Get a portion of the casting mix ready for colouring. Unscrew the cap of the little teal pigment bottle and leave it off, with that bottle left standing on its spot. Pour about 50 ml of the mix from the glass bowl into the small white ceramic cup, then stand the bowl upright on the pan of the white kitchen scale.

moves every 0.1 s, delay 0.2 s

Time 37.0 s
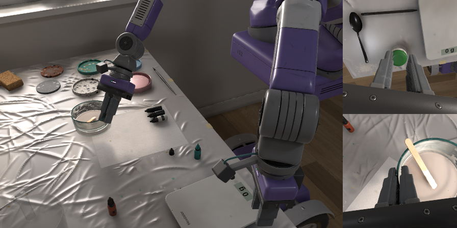C537 R450645436466573440410493542008e507555515 L539624343500600500498500600026e563542410

R540500469501500500500
R541500470
R540500470
R539499469501499501500
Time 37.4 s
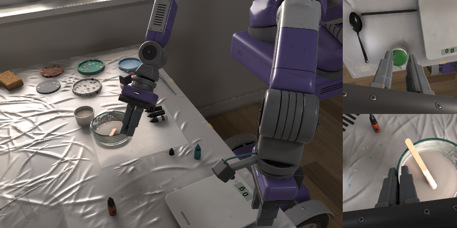C537 R467645422467574441409492542008e511552507 L539624343500600500498500600026e563542410

R540498469
R540498469501500501500
R539499470
R538500469501500501500
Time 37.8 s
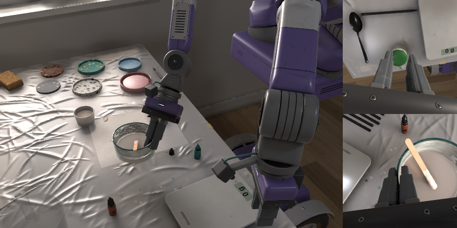C537 R485645408467574442409492541008e518550497 L539624343500600500498500600026e563542410

R538499469
R539499469501500501500
R539498469501500501500
R540499469
